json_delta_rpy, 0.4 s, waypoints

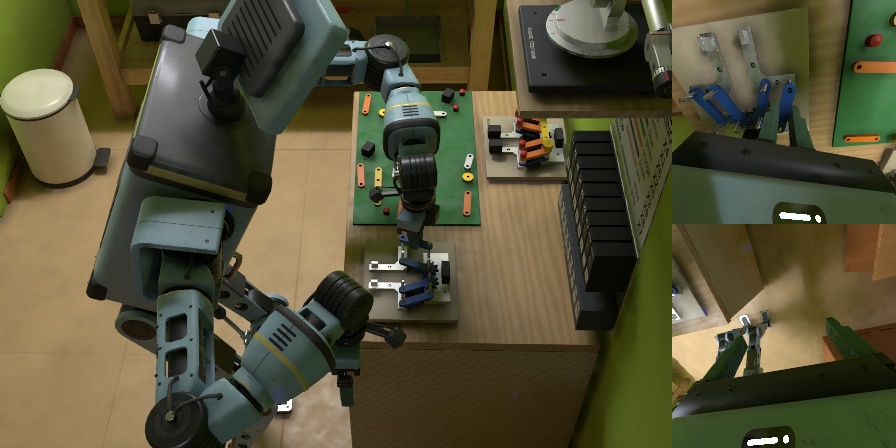R 329 -383 221, 0 0 -100, 0 -100 0, 110. L 448 28 74, 0 0 -100, 34 94 0, 15. Base. Camera 417 -1182 1563, -7 64 -76, 100 5 -5

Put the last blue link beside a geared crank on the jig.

{"left": {"position": {"x": 0.0, "y": -0.2, "z": -6.8}, "grip": 0.00}, "base": {"forward": -0.1, "left": 0.1, "turn_left": 0.0}}
